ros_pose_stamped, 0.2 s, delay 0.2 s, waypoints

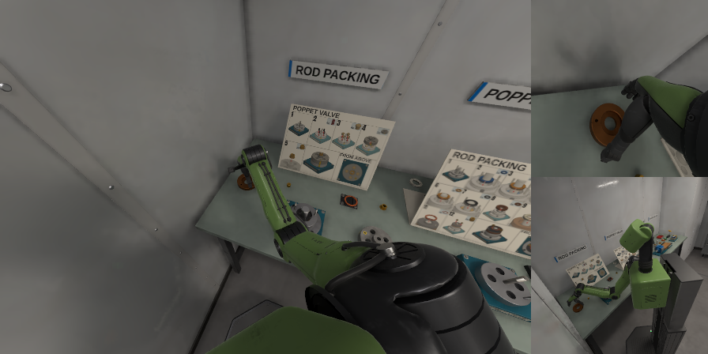R 632 -184 56, 0 0 -100, 100 -8 0, 96, tips 15 -19 119, 21 112 120, 4 113 122, -12 114 118. Base. Head -26 49. Camera 120 -34 641, 59 -29 -75, -44 -90 0
pose: {position: {x: 0.6323, y: -0.1840, z: 0.0555}, orientation: {x: 0.736, y: 0.677, z: -0.001, w: 0.001}}
gripper: {position: 0.0960}
thumb: {thumb_x: 0.0150, thumb_y: -0.0189, thumb_z: 0.1192}
index: {index_x: 0.0212, index_y: 0.1123, index_z: 0.1203}
middle: {middle_x: 0.0041, middle_y: 0.1129, middle_z: 0.1217}
ring: {ring_x: -0.0124, ring_y: 0.1141, ring_z: 0.1178}
base: {forward: 0.0000, left: 0.0000, turn_left: 0.000}
head: {pan: -0.451, tilt: 0.849}

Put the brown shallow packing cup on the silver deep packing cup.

pose: {position: {x: 0.6314, y: -0.1853, z: 0.0275}, orientation: {x: 0.737, y: 0.676, z: -0.003, w: 0.000}}
gripper: {position: 0.0958}
thumb: {thumb_x: 0.0150, thumb_y: -0.0193, thumb_z: 0.1191}
index: {index_x: 0.0211, index_y: 0.1126, index_z: 0.1203}
middle: {middle_x: 0.0041, middle_y: 0.1131, middle_z: 0.1217}
ring: {ring_x: -0.0125, ring_y: 0.1142, ring_z: 0.1174}
base: {forward: 0.0000, left: 0.0000, turn_left: 0.001}
